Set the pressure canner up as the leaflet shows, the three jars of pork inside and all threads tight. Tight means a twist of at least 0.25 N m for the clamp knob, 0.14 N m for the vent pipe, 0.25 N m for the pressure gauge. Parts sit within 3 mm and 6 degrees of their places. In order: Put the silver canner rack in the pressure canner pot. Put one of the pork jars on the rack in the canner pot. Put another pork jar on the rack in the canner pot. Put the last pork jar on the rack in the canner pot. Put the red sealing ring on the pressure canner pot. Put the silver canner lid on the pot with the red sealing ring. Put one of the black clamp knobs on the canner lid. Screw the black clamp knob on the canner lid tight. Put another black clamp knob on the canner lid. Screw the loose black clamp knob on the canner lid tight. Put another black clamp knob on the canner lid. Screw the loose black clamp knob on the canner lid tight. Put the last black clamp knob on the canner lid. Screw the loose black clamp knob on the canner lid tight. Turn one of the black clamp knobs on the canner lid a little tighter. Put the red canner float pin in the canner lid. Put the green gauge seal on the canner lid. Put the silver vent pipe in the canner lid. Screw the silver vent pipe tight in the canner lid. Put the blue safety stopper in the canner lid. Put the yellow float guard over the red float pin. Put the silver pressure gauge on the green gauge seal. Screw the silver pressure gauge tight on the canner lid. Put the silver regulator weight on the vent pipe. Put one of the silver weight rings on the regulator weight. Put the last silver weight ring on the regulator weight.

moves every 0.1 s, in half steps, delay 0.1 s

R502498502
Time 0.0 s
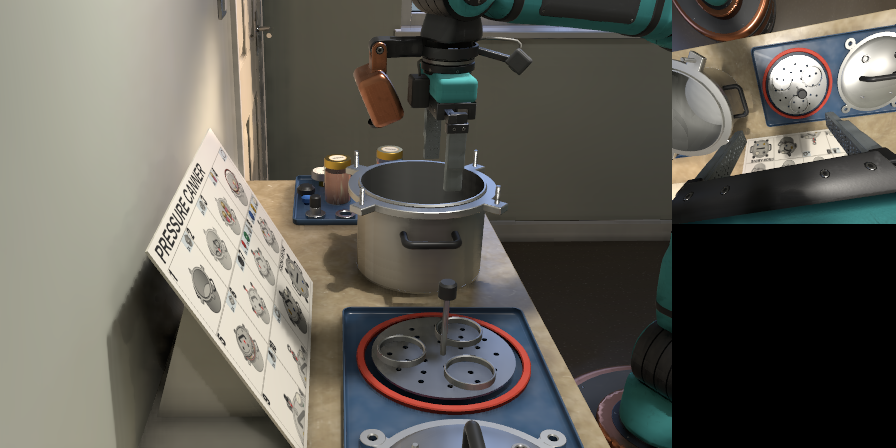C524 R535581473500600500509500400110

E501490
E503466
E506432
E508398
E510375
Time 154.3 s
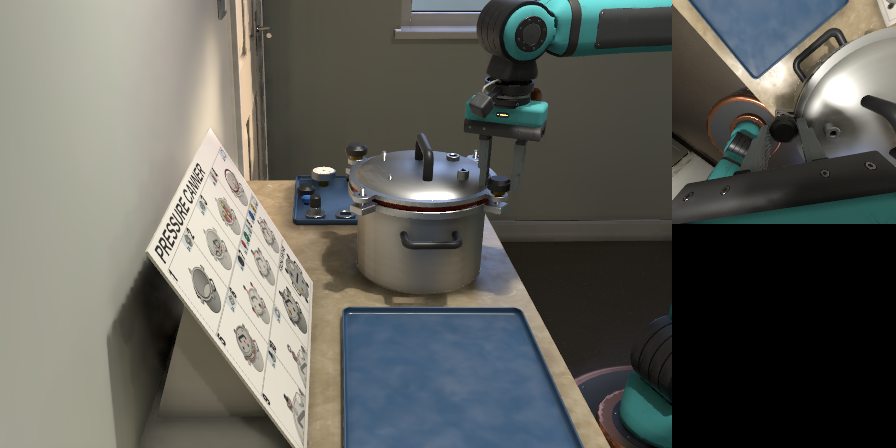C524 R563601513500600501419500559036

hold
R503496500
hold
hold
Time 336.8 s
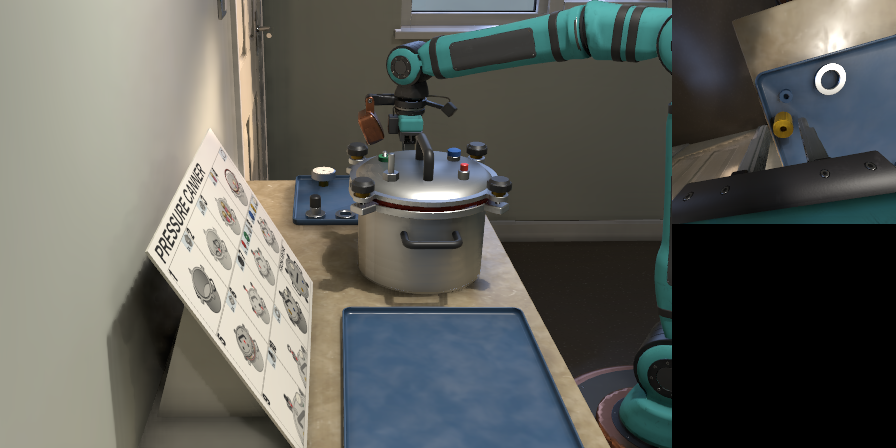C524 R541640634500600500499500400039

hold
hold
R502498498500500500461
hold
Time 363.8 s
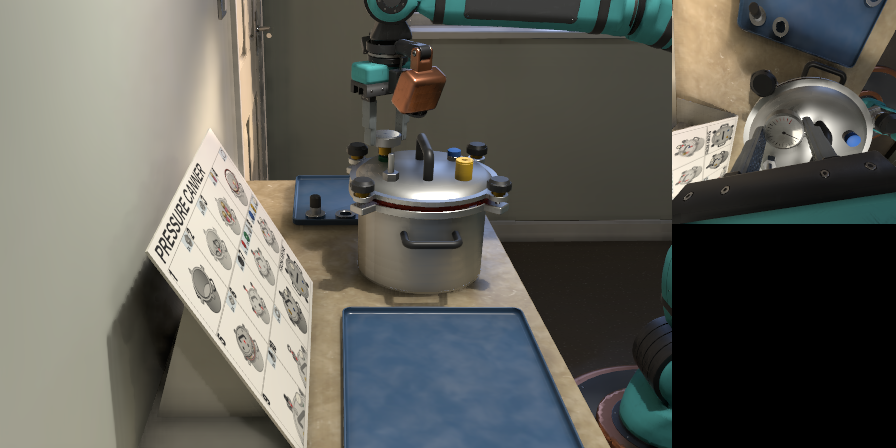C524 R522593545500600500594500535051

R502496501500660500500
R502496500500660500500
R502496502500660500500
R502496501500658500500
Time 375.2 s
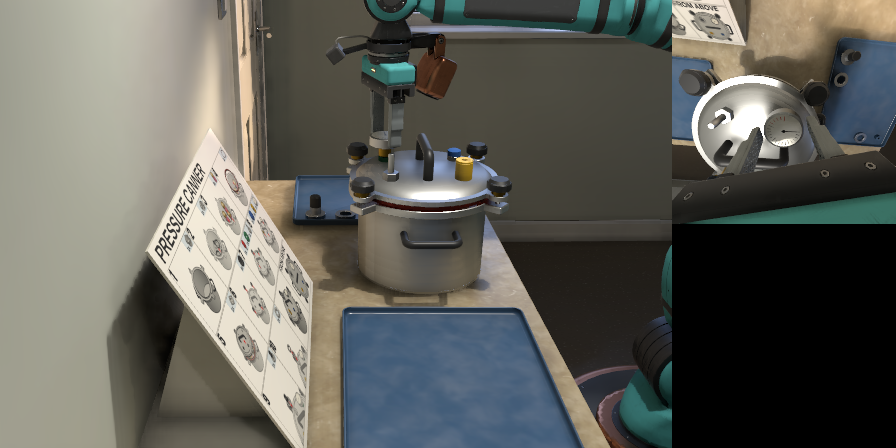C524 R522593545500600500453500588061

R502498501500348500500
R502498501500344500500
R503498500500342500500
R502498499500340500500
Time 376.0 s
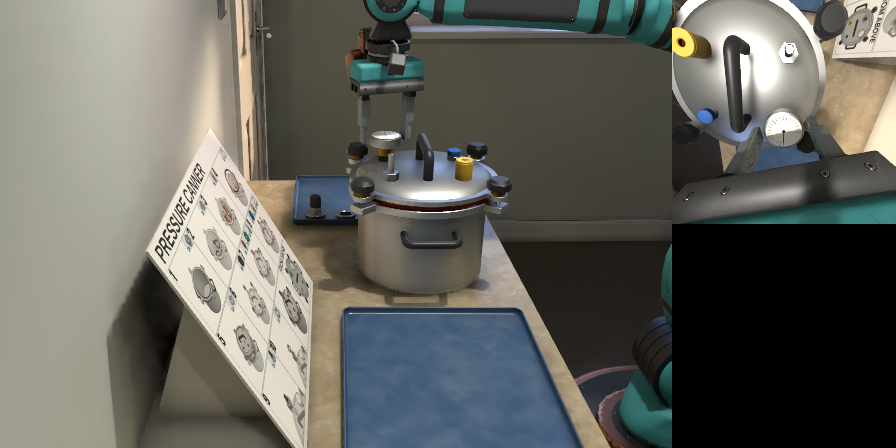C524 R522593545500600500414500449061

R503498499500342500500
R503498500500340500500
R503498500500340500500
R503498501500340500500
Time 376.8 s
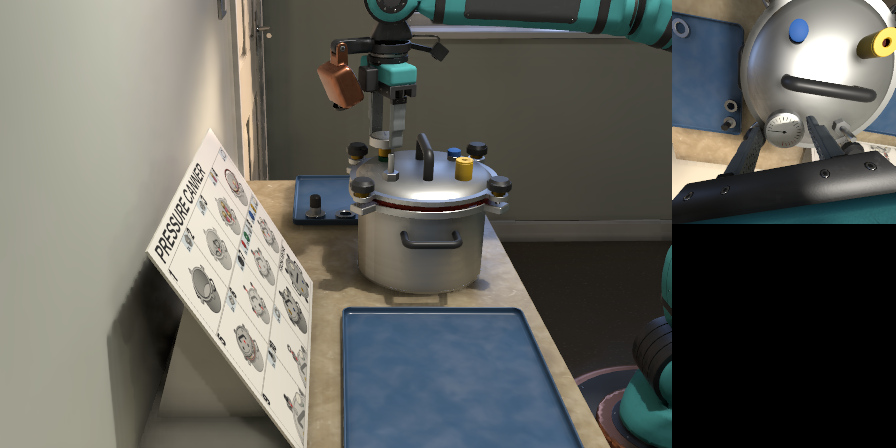C524 R522593545500600500557501418061

R503498500500340500500
R503498500499340499500
R503498501499340498500
R503498501499342498500
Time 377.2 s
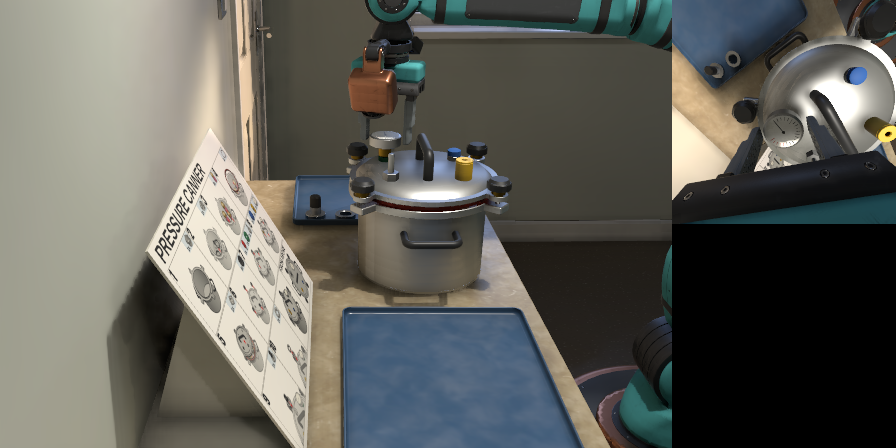C524 R522593545500600500599500487061

R502498500500342500500
R502496500500342500500
R502496501500342500500
R503498499500340500500
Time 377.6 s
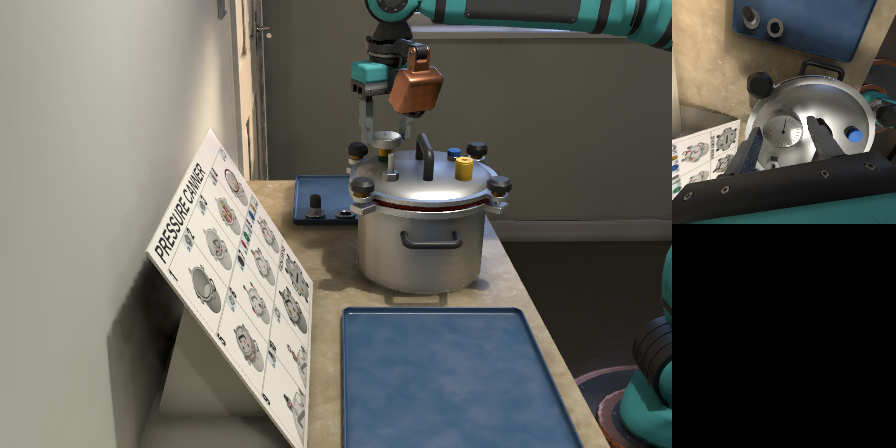C524 R522593545500600500578500563061

R501498498500366500500
R502498499500408500500
hold
hold
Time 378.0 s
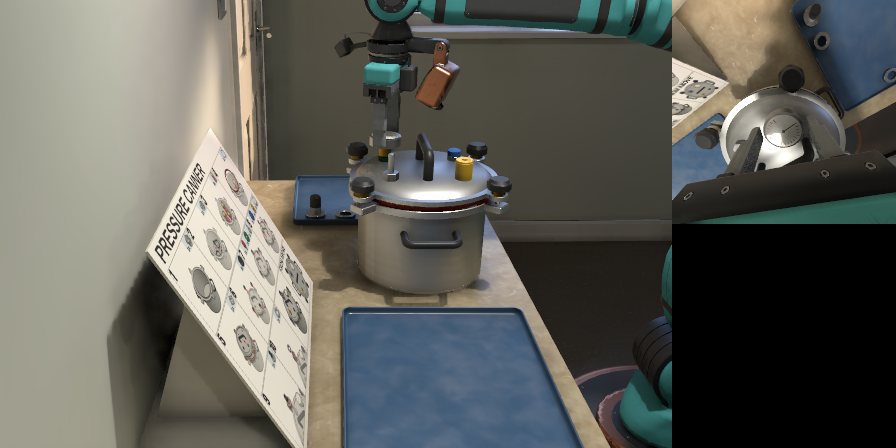C524 R522593545500600500530500595061

hold
hold
hold
R502498499500500500460
R502498499500500500460
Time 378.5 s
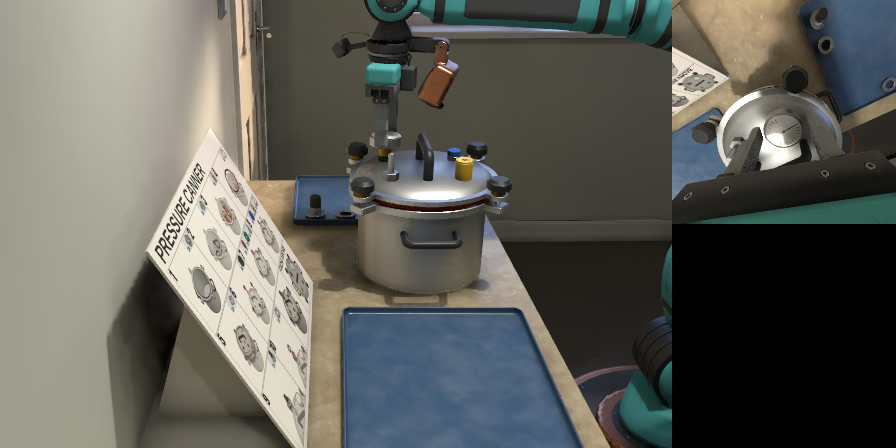C524 R522593545500600500528500596061

R502498499500500500460
R502498501500500500490
R502498501500526500490
R502498501500568500490
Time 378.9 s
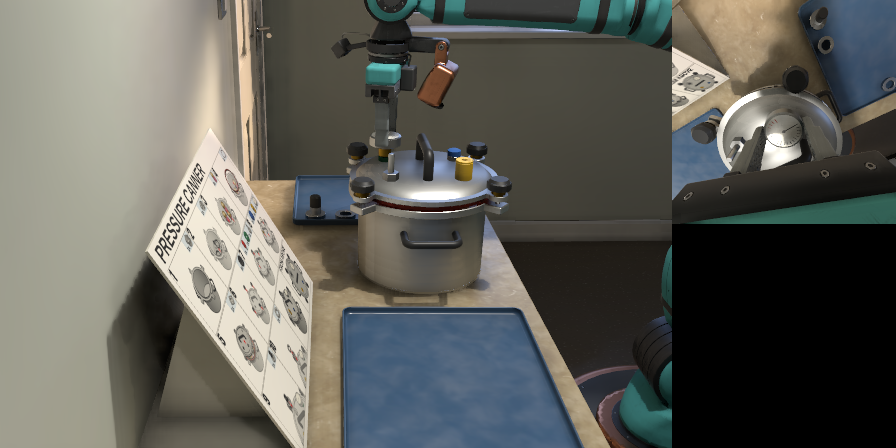C524 R522593545500600500529500596051

R502498501500612500500
R503498501500640500500
R503498501500652500500
R503498500500658500500
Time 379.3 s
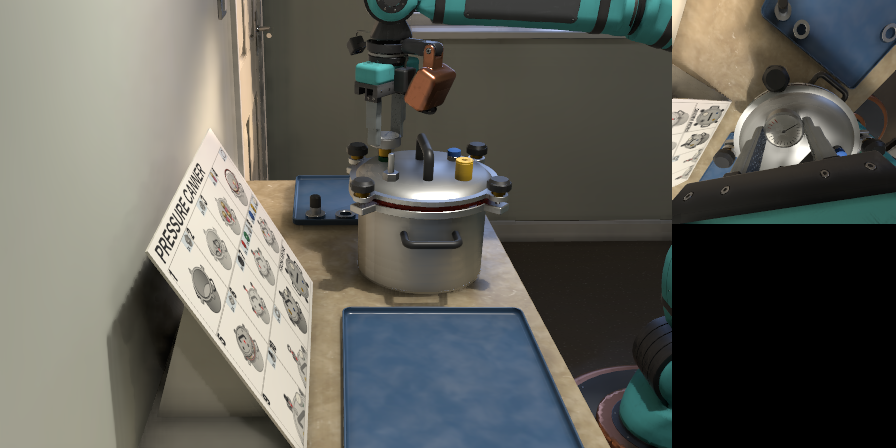C524 R522593545500600500579500561051

R502498501500660500500
R504498502500660500500
R504498501500660500500
R504498502500660500500
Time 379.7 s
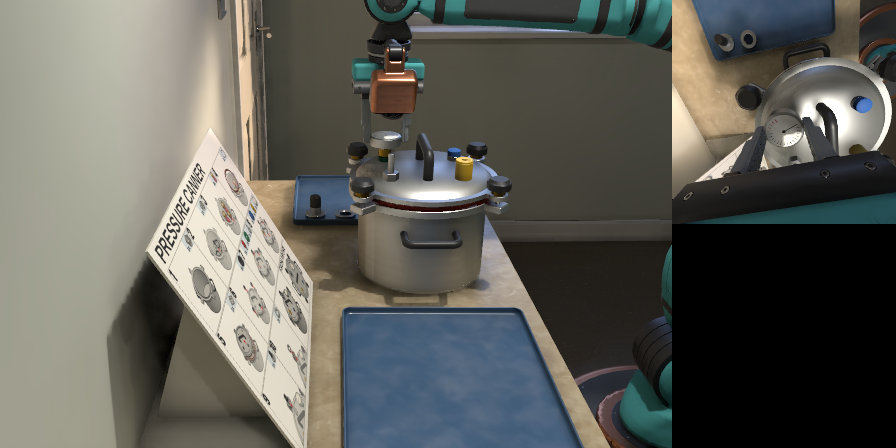C524 R522593545500600500599500484051

R502498502500660500500
R503498501500660500500
R503498501500658500500
R503498500500658500500
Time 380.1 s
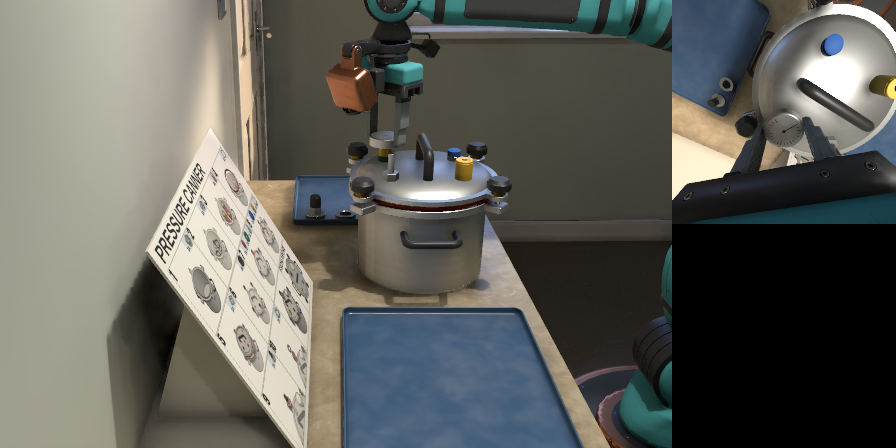C524 R522593545500600500555500417051

R504498501500660500500
R504498500500660500500
R504498501500660500500
R504498500500660500500
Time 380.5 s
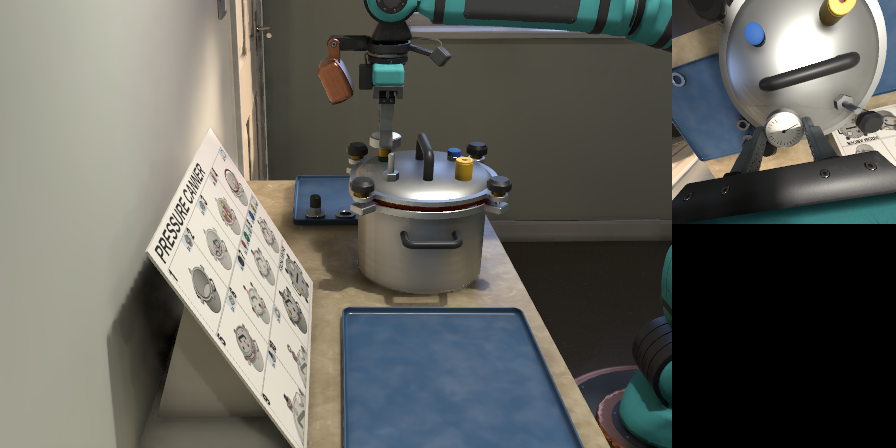C524 R522593545500600500477500403051

R504496499500660500500
R502496499500660500500
R502496499500660500500
R503496500500660500500
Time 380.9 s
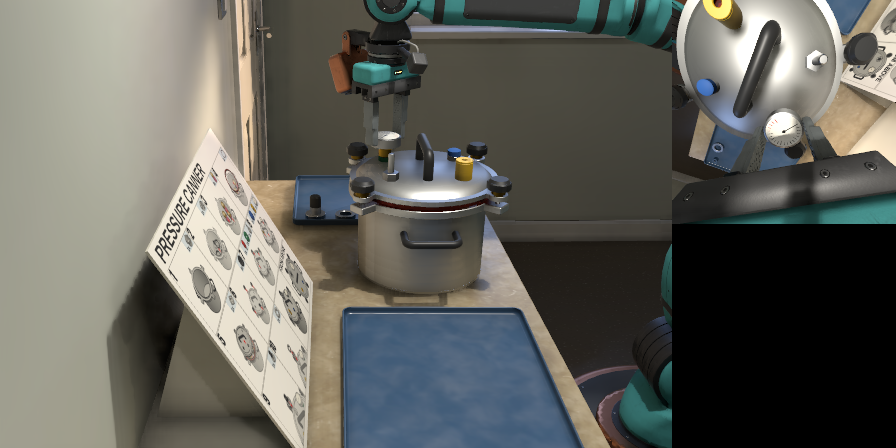C524 R522593545500600500413500451051

R503496499500658500500
R503496499500658500500
R502496498500658500500
R502496498500660502500
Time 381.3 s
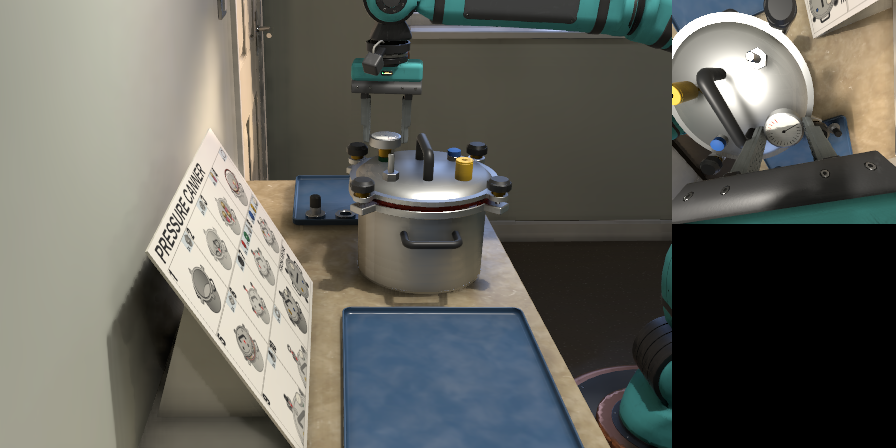C524 R522593545500600500405500531051

R503496497501660502500
R502496499500660500500
R501496499500634500500
R501496498500590500500
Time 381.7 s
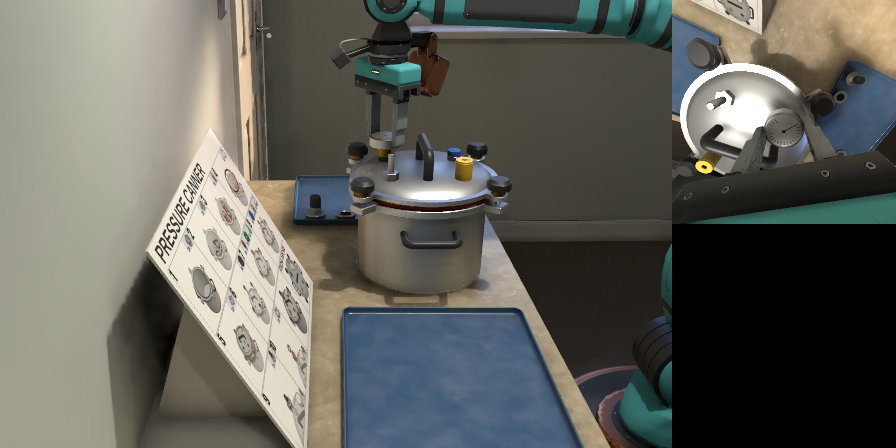C524 R522593545500600500457500590051

hold
hold
hold
hold
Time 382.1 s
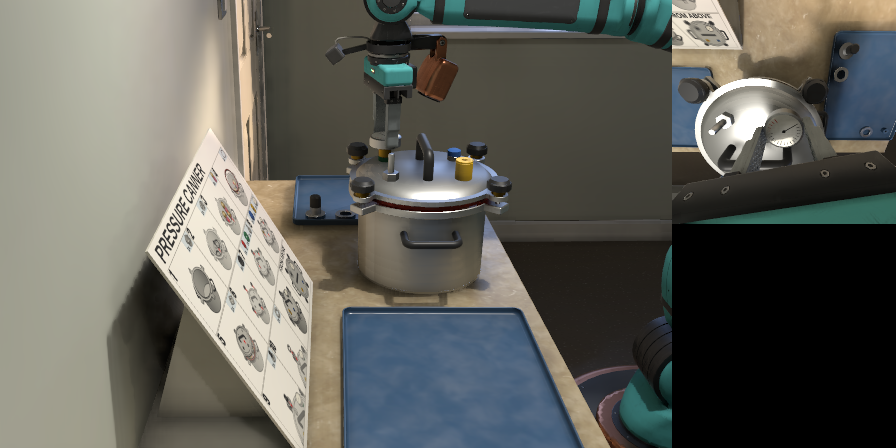C524 R522593545500600500476500597051

hold
R502496499500500500514
R502496499500500500510
hold
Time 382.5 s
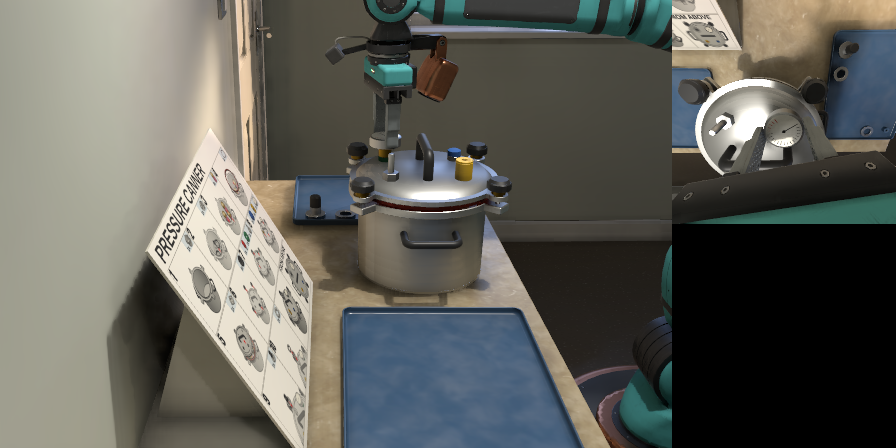C524 R522593545500600500476500597061

hold
R502498500500476500500
R502498500500436500500
R502498501500396500500
R502498501499370502500
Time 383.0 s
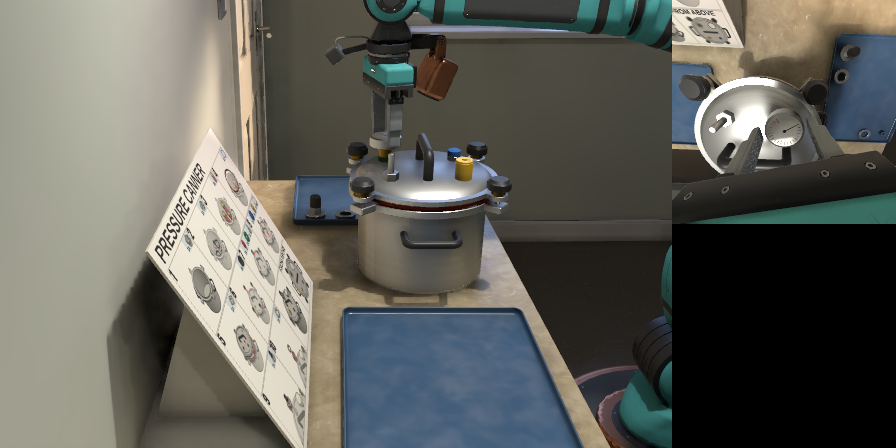C524 R522593545501600500461500592061

R502498501499358502500
R503498500502354501500
R503496500501352501500
R502496499501352502500
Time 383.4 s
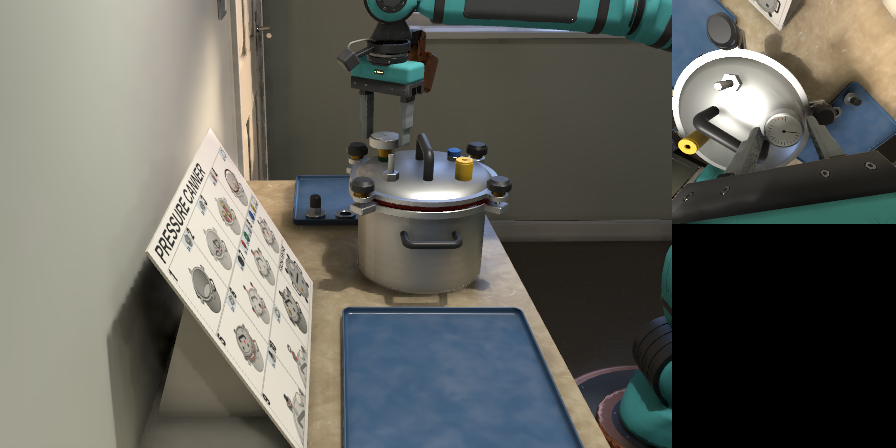C524 R522593545500600500410500544061

R502496499500352500500
R502498500500352500500
R502498500500352500500
R502498500500350500500
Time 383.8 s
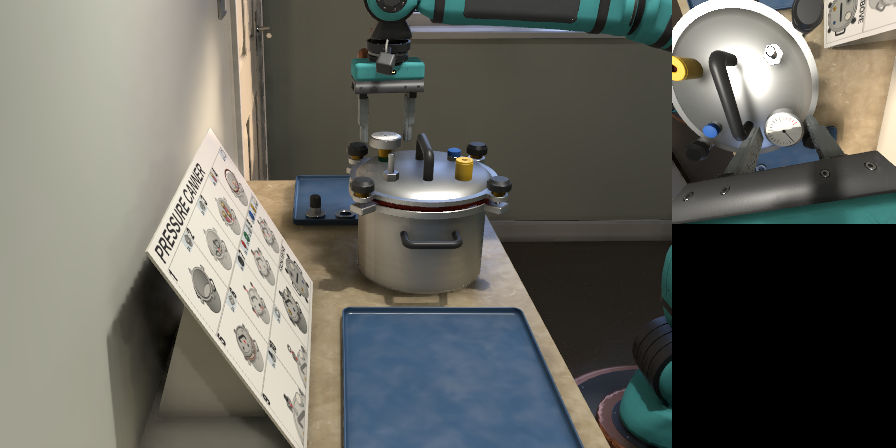C524 R522593545500600500405500469061

R502498501500350500500
R502498501500352500500
R503498500500352500500
R503498501498352501500
